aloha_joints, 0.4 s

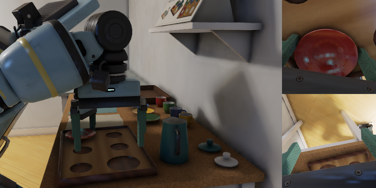R joints 154 88 -93 104 -82 115 -73, 392 -531 181, 0 0 -100, -100 0 0, 110. L joints 129 5 -93 116 92 -85 81, 339 -47 29, 0 0 -100, -49 -87 0, 106. Torso joints 281. Base. Camera 352 -1037 378, 19 96 -20, 98 -20 0
[2.255, 0.086, -1.630, 2.019, 1.614, -1.491, 1.420, 0.96, 2.691, 1.542, -1.623, 1.814, -1.438, 2.015, -1.268, 1.00, 0.281, 0.000, 0.000, 0.000]

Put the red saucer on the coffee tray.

[2.250, 0.085, -1.636, 2.022, 1.607, -1.488, 1.424, 1.00, 2.691, 1.542, -1.623, 1.814, -1.438, 2.015, -1.268, 1.00, 0.281, 0.000, 0.000, 0.000]
